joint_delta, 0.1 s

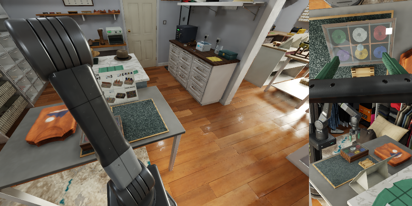R joints -27 28 92 0 60 27, 487 143 213, 0 0 -100, 0 100 0, 98. Torso joints 472. Base. Camera -88 -27 728, 72 -25 -64, -33 -94 0

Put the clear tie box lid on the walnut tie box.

R495459480500562506512 B500500500
